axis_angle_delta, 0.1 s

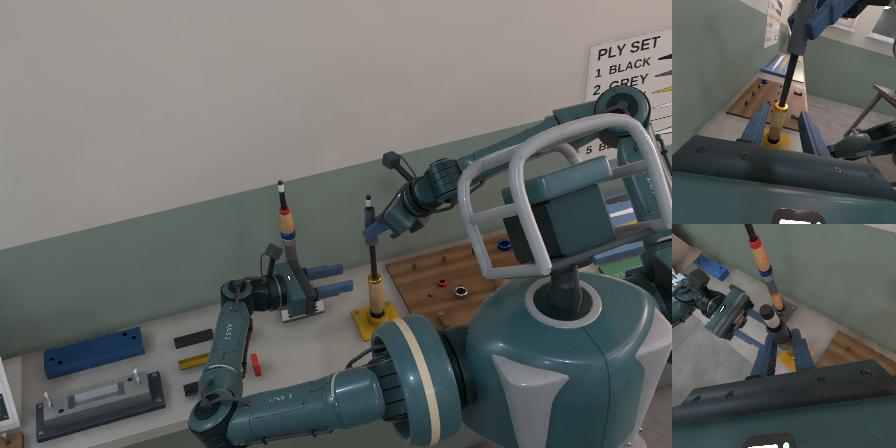R 485 126 242, 50 50 -71, 71 -71 0, 22. L 483 198 143, 8 -99 -14, -100 -8 0, 42. Base. Camera -699 475 1236, 76 -18 -62, -29 -95 -8

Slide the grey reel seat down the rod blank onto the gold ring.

right position: 0.0 0.0 -5.1; rotation: 0.51 0.64 -0.57 0.1; gripper: 1.7
left position: 0.0 0.0 0.0
base: 0.0 0.0 0.0
